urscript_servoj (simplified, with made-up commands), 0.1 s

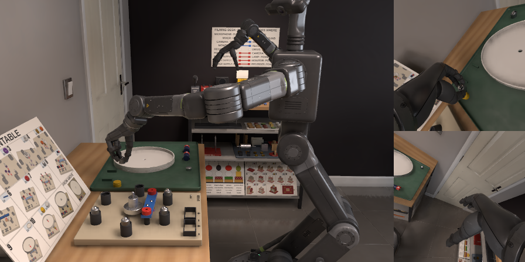R joints 72 86 -28 135 -88 96 -133, 306 -330 353, 0 0 -100, 100 0 0, 96, tips 15 -12 123, 21 106 124, 4 106 125, -13 107 122, -28 104 102. L joints 79 62 -89 88 70 -46 24, 556 357 99, 0 0 -100, -99 15 0, 13, tips 14 -32 124, 24 -60 126, 5 -60 125, -10 -43 56, -21 -42 51. Torso joints 359. Base. Camera 40 1368 524, 23 -93 -28, -97 -24 1
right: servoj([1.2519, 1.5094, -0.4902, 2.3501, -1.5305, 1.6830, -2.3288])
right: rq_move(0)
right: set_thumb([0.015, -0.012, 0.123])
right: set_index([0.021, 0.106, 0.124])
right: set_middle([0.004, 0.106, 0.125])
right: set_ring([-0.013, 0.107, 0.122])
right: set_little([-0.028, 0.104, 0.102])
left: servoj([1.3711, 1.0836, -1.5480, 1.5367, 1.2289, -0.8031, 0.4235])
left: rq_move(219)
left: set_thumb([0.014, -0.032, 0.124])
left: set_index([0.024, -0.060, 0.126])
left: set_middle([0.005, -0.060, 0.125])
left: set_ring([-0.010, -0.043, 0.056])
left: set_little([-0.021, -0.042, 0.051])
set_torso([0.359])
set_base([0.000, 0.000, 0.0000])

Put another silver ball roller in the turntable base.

left: servoj([1.3519, 1.1651, -1.5222, 1.4914, 1.3315, -0.7779, 0.2729])
left: rq_move(255)
left: set_thumb([0.017, -0.048, 0.119])
left: set_index([0.022, -0.050, 0.123])
left: set_middle([0.005, -0.054, 0.123])
